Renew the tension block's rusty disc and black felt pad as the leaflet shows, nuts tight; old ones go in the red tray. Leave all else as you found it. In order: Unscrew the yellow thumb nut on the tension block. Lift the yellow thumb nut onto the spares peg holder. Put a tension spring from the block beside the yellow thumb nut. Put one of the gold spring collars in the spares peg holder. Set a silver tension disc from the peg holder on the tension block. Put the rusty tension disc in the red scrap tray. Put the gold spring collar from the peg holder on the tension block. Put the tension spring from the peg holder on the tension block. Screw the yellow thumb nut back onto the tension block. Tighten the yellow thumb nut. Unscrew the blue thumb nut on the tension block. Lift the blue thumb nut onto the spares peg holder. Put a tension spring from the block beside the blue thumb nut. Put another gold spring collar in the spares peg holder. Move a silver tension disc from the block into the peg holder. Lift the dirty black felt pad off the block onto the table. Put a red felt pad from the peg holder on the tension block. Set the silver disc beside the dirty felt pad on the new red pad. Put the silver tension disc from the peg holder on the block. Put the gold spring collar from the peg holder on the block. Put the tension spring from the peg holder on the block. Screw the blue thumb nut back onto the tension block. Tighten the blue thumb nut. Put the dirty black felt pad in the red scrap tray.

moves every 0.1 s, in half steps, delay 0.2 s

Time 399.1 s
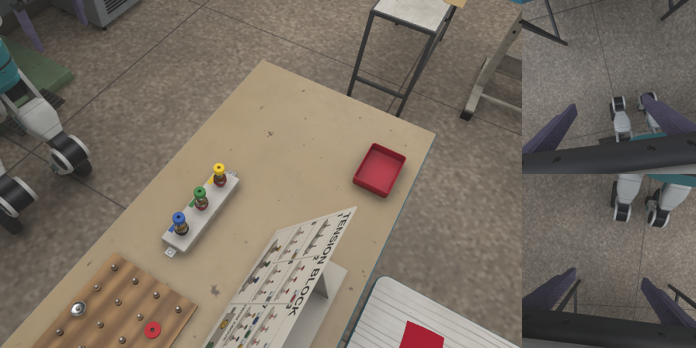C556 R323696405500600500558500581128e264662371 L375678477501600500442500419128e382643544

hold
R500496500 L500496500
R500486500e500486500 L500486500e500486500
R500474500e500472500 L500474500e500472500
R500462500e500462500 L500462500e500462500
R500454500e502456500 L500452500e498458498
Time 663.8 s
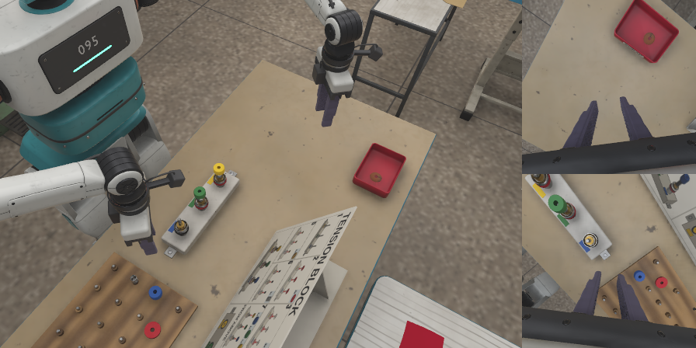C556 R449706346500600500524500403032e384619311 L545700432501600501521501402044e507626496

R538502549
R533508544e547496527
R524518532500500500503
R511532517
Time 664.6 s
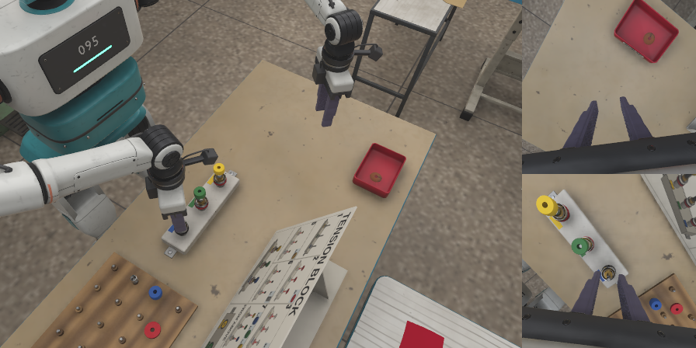C556 R461712360499600500524500403035e403620319 L545700432501600501521501402044e507626496

R500516498
R498512500500500500504
R498506500
hold
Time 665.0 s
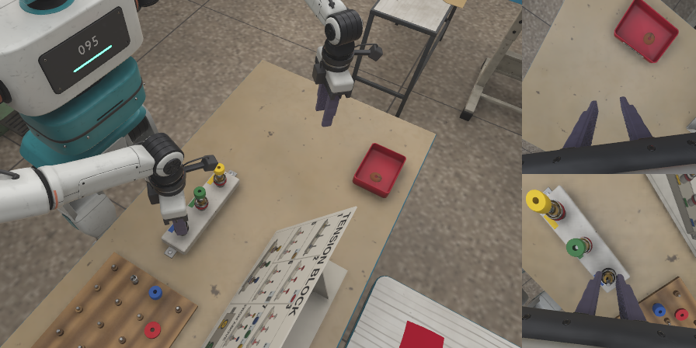C556 R461717360500600500524500403029e404623319 L545700432501600501521501402044e507626497

hold
hold
hold
hold
hold
R500500502500500500485
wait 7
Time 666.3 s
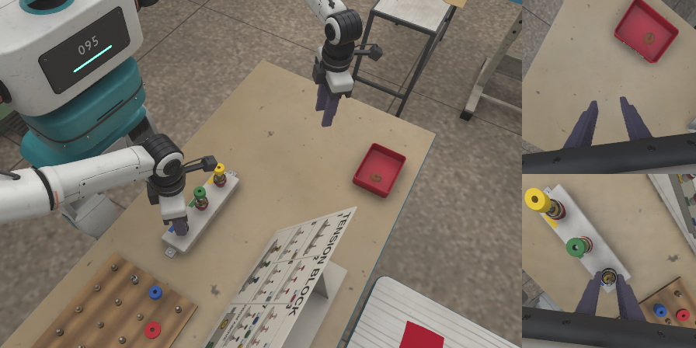C556 R461717361500600500524500403029e404623319 L545700432500600501521501402044e507626496

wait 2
R500496500
R500490500
R500480500
R500472500
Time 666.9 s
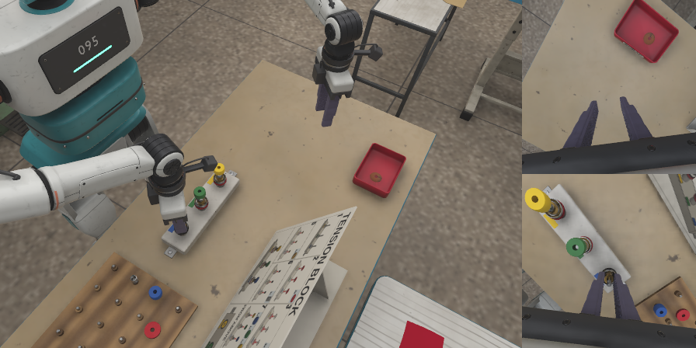C556 R460717361500600500524500403018e404623319 L545700432500600501521501402044e507626496

R500462498
R497454497
R485456493
R473462484
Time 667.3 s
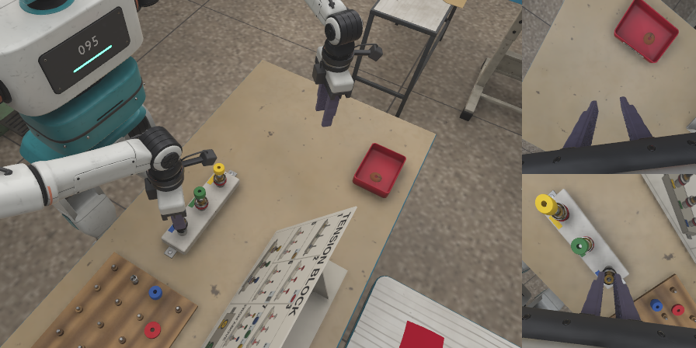C556 R461711361500600500524500403018e403620319 L545700432500600501521501402044e507626496

R459480474e453484479
R446496466
R440506464
R440508464
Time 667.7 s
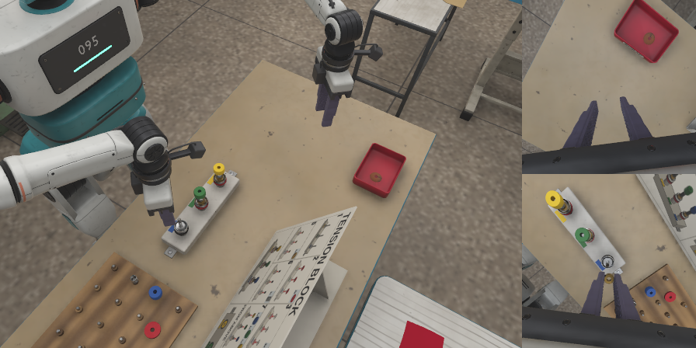C556 R455703357500600500524500403018e395616316 L545700432500600501521500402044e507626497

R444514465
R446520466
R448526466
R452528469
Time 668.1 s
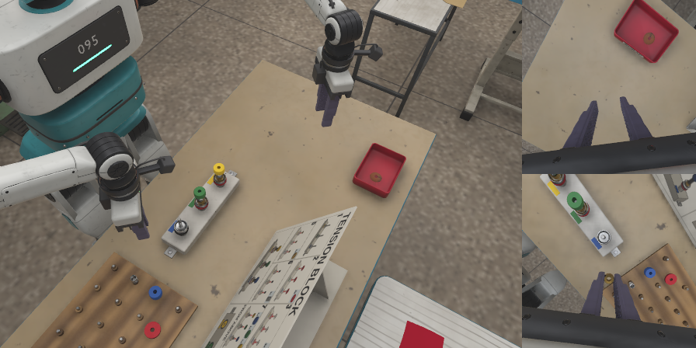C556 R442705349501600500524500403018e381618310 L545700432500600501521500402044e507626497

R455528470e449514491
R459526473
R466528476
R473532482
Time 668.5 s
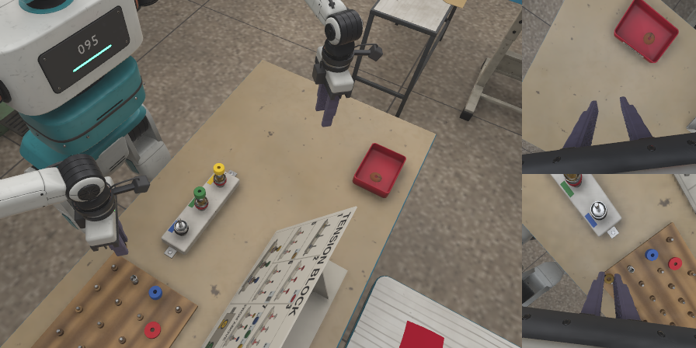C556 R431711342500600500524500403018e368623307 L545700432500600501521501402044e507626497

R484534490
R493532496
R498526500
R498522500
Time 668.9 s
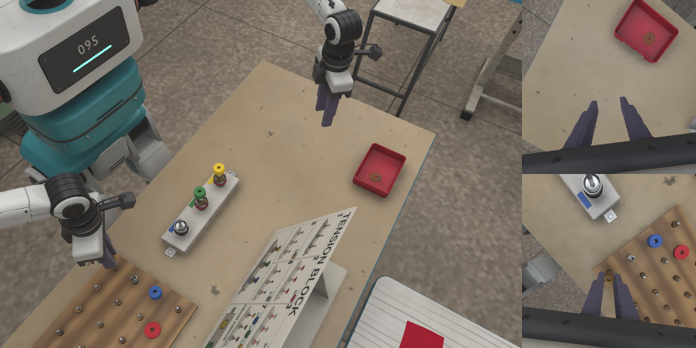C556 R425718339500600500524500403018e361627306 L545700432500600501521501402044e507626497

R498514500
R500508498
R500504500
R500502500
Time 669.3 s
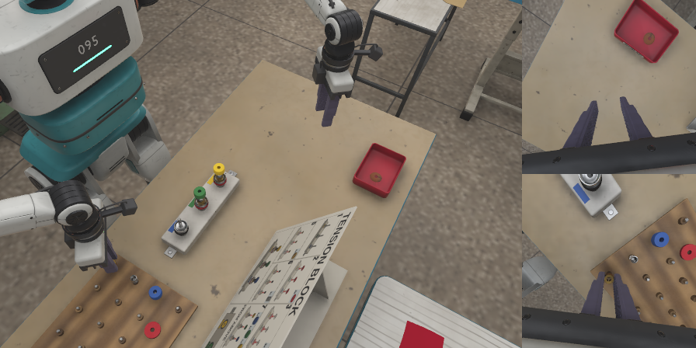C556 R424723338500600500524500403018e362629306 L545700432501600501521501402044e507626497

hold
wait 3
R500502500
R500504500
R500506500
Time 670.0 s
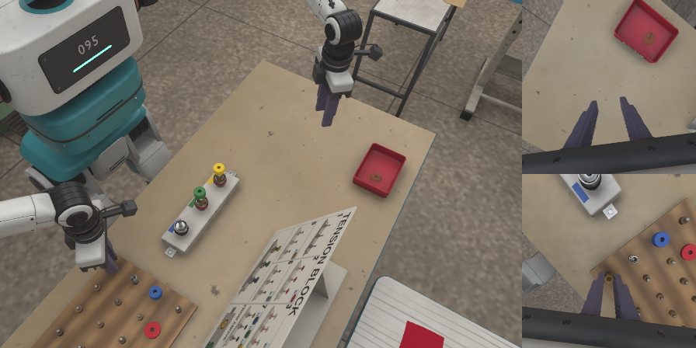C556 R424723338500600500524500403018e362629306 L545700432501600501521501402044e507626496

R500508500
R500510500
R500508500
R500506500
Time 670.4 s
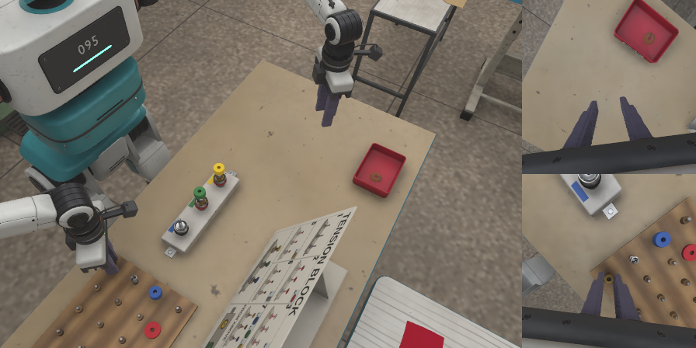C556 R424725338500600500524500403018e363630306 L545700432501600501521501402044e507626496

hold
hold
hold
hold
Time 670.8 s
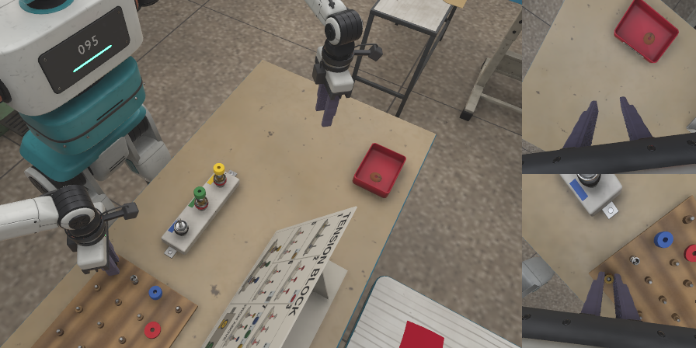C556 R424726338500600500524500403018e363630306 L545700432501600501521501402044e507626497

hold
R500500500500500500514
R500500500500500500512
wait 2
R500498500
R500492500
R500480502
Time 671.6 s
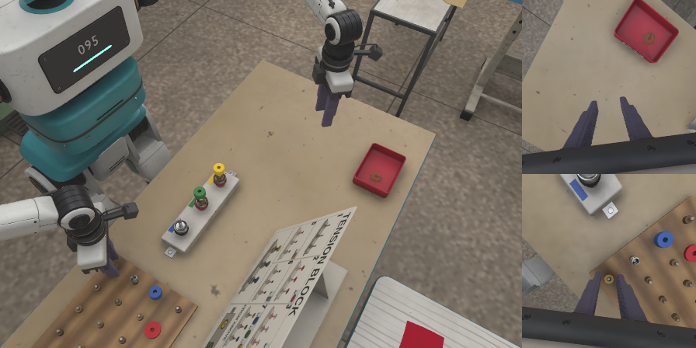C556 R424726338500600500524500403030e363630306 L545700432501600501521501402044e507626497

R500468502
R503454503500500500504
R510444508
R525446518500500500505
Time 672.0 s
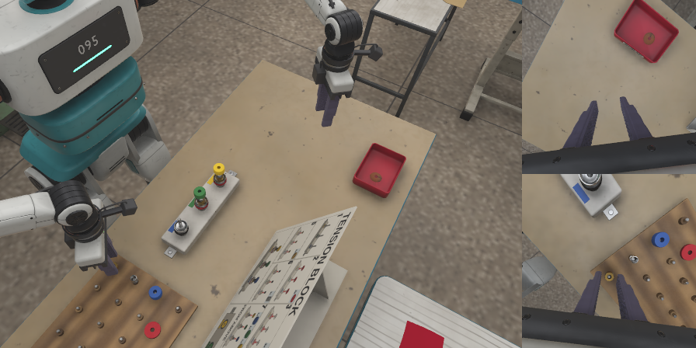C556 R424722339500600500524500403030e362629306 L545700432500600501521501402044e507626497

R545458530
R557468539500500502504
R564474543
R566480543
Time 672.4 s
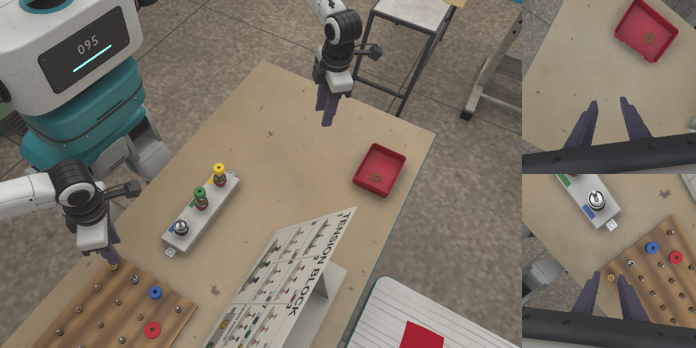C556 R430711342500600500523500403035e367624307 L545700432501600501521501402044e507626496

R567484541e574482525
R567490539e572486526
R568496537e568494527
R562504534500500498505e561500528
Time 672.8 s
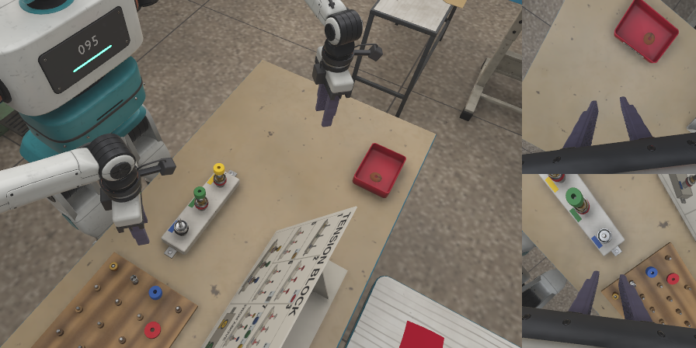C556 R444706352499600499524500403039e385619311 L545700432501600501521501402044e507626496

R553510530e552506524
R538520521e537510516
R518536510e521516507
R503542503
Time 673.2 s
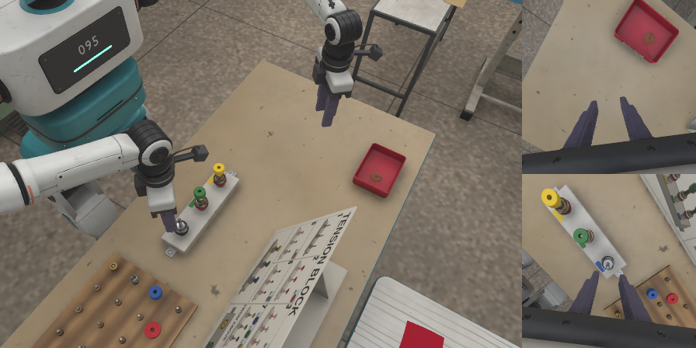C556 R458706359499600499523500403039e400619317 L545700432501600501521501402044e507626496

R500538502
R500532502
R500526502
R500518500
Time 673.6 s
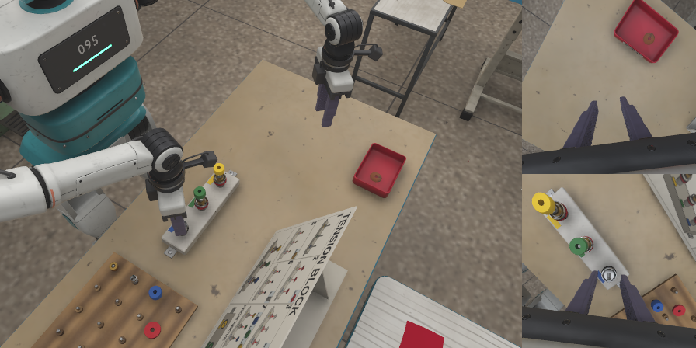C556 R460714361499600500523500403044e404623319 L545700432501600501521501402044e507626496

R500512500500500500503
R500506500
R500502500
hold
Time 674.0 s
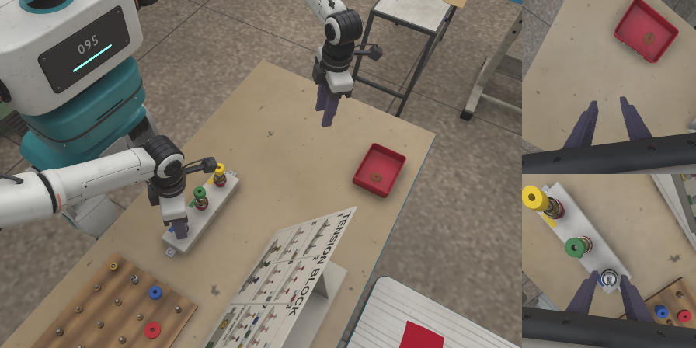C556 R460719361500600500523500403044e405625319 L545700432501600501521501402044e507626497

R500500500500500500503
R500500500500500500494
hold
hold
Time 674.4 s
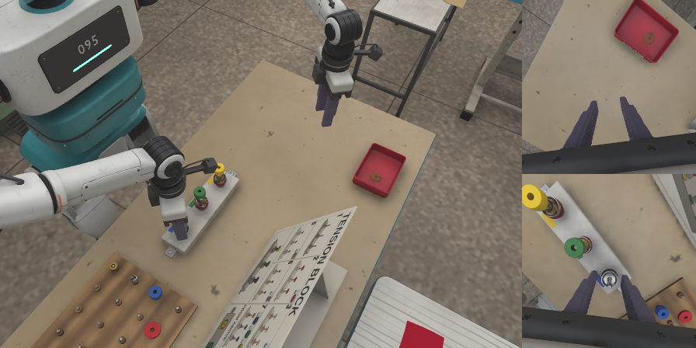C556 R460719361500600500523500403047e405625319 L545700432500600501521501402044e507626497

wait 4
R500500498500500500483
hold
hold
hold
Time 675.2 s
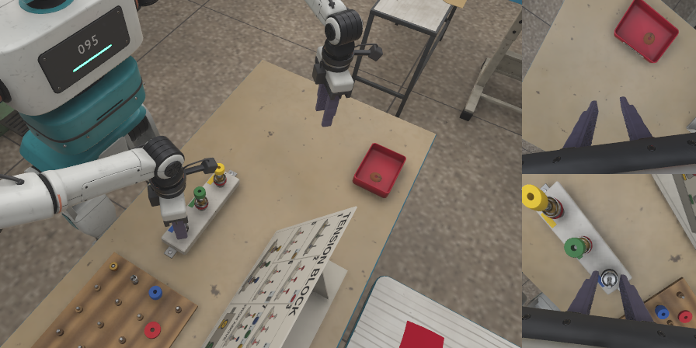C556 R460719361500600499523500403041e405625319 L545700432501600501521501402044e507626497

hold
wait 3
R500494500
R500488500
R500480500
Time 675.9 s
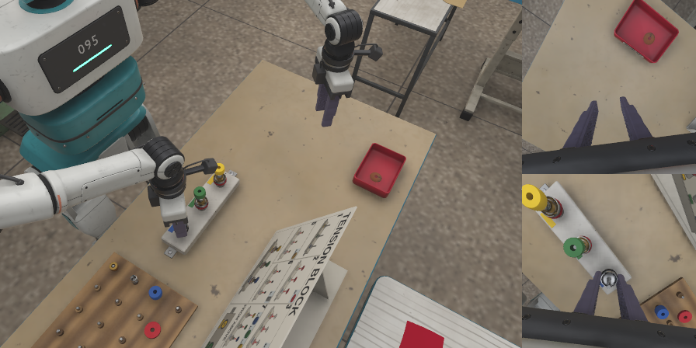C556 R460719361500600500523500403031e405625319 L545700432501600501521501402044e507626497

R500472500
R500462500
R500456498
R490456488
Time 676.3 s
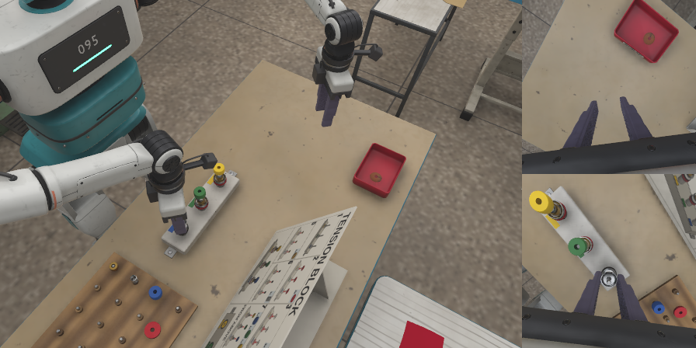C556 R460714361500600500523500403031e404623318 L545700432500600501521501402044e507626497

R479464475
R470480459
R465494445e444496473
R462504440e440502475
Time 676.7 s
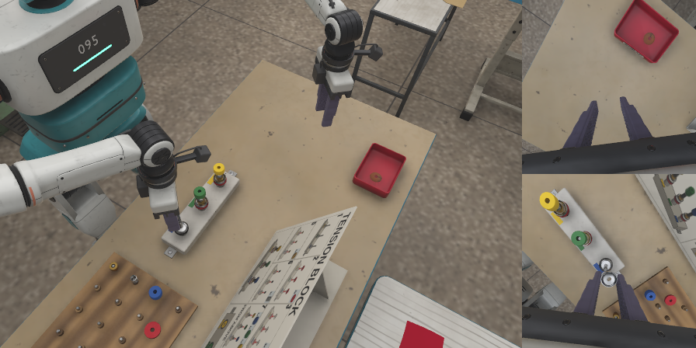C556 R457705357500600500523500403031e399619317 L545700432500600501521500402044e507626497

R461510442e442508477
R463514445e446512478
R463518445e447514480
R461522446e446516484
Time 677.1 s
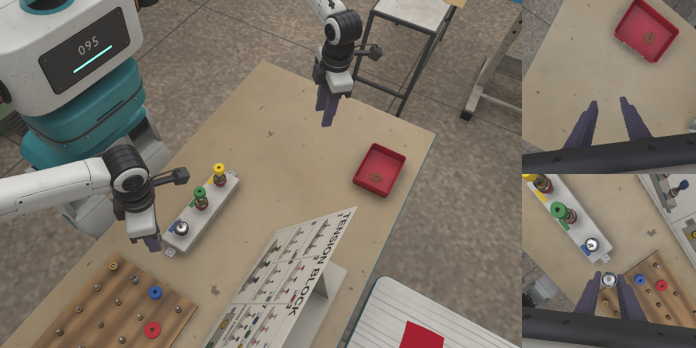C556 R449706344500600500523500403031e386620311 L545700432500600501521501402044e507627497

R460524448500500500500e446516486
R462522451
R462524451
R465524453
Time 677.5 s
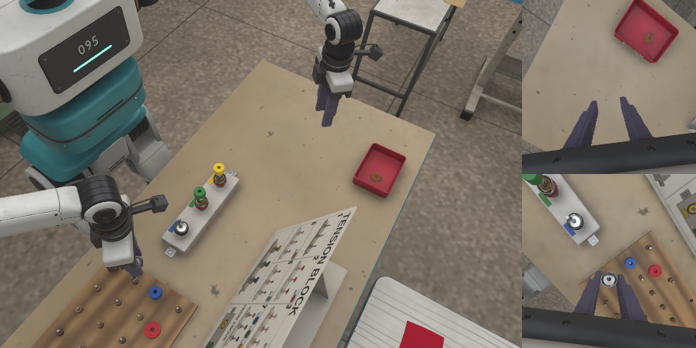C556 R440711332500600500524500403031e373624308 L545700432500600501521500402044e507626497

R471522457
R478524462
R482528469
R488530481
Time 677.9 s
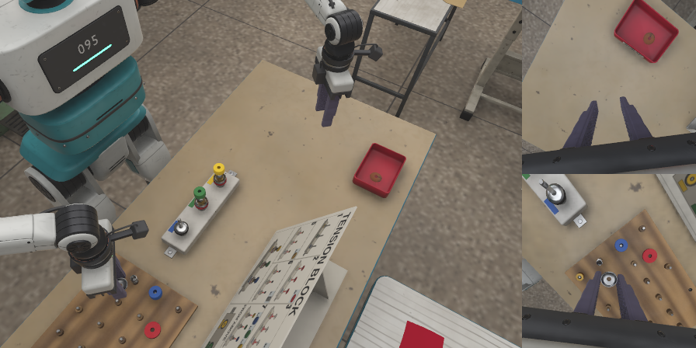C556 R433716323500600500523500403031e363628306 L545700432500600501521500402044e507626497

R493530492
R497526497
R498520500
R500512500
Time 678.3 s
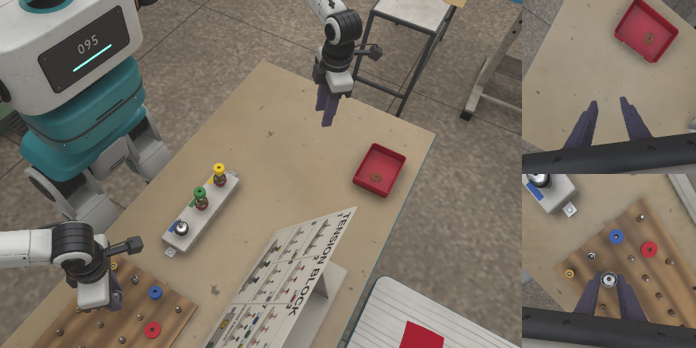C556 R430723319500600500523500403031e361631306 L545700432500600501521501402044e507626497

R500508500
hold
hold
hold
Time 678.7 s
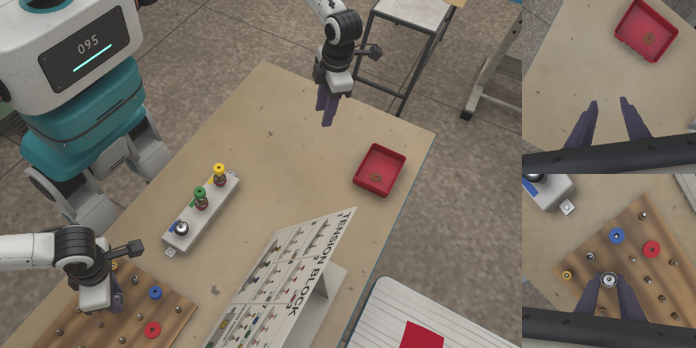C556 R430726319500600500523500403031e361632306 L545700432501600501521501402044e507626497

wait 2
R500500502
R500502502
R500504500
R500506500
R500508500
R500510500
R500508500
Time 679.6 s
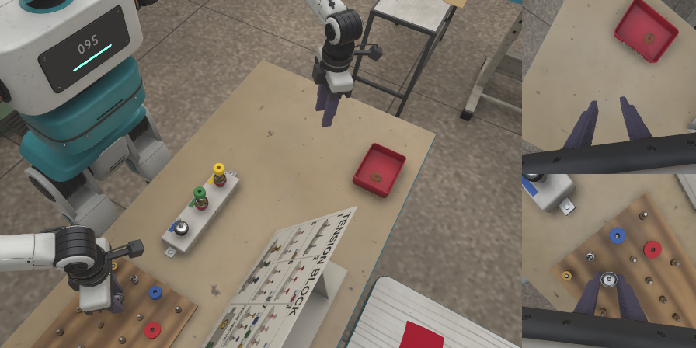C556 R430726319500600500523500403031e361632305 L545700432501600501521501402044e507626496

R502506500
hold
hold
hold
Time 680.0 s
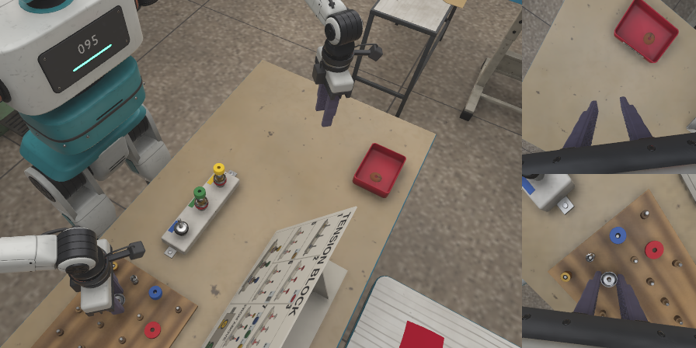C556 R430728319500600500523500403031e362633305 L545700432501600501521501402044e507626496

hold
hold
R500502500500500500515
R500502500500500500510
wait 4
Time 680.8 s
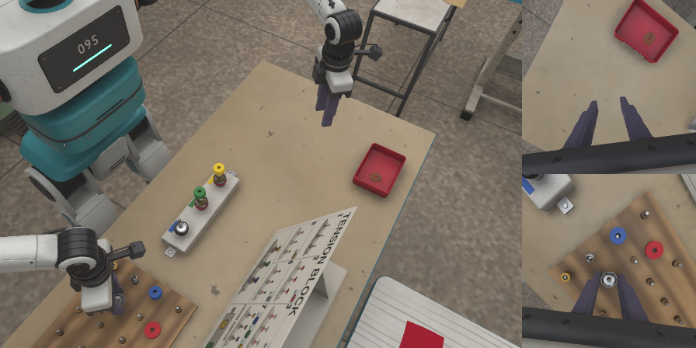C556 R430728319500600500523500403041e362633305 L545700432501600501521501402044e507626496

R500496500
R500490500e500488502
R500480500
R500470500
R500458500
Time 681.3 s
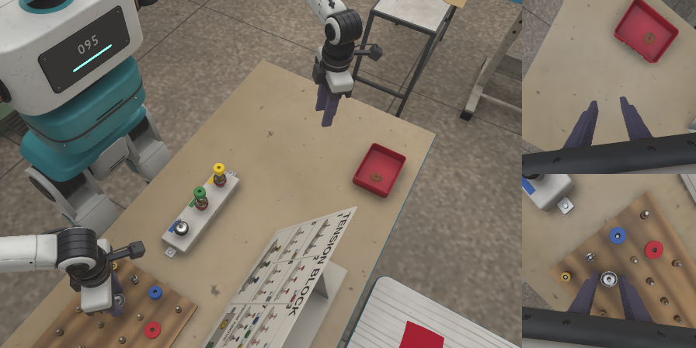C556 R430727319500600500523500403041e362632306 L545700432501600501521501402044e507626497

R502446502
R509444516
R521452533
R534464549500500500504
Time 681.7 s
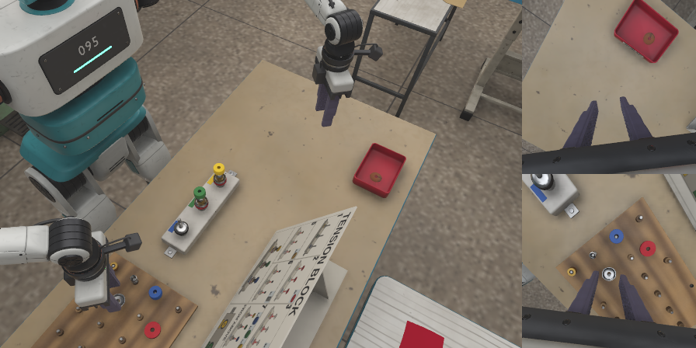C556 R430718319500600500523500403041e360629306 L545700432501600501521501402044e507627497

R540476558
R544482561e564476508
R544484561e565476512
R544484561
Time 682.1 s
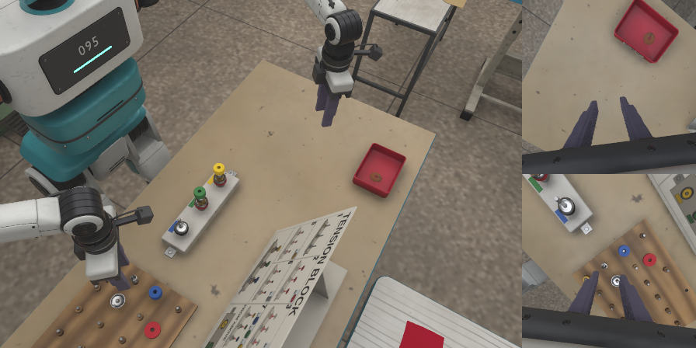C556 R437710329500600499523499403041e367625307 L545700432501600501521501402044e507627496

R544486563
R545488563
R544494563
R542496558
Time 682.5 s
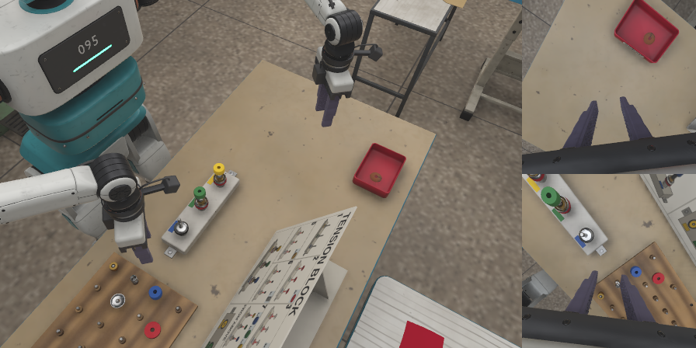C556 R447706343500600499523499403045e382620310 L545700432501600501521501402044e507626496

R541498556502500500503e557490529
R535510547
R526528530500500498500
R515540516
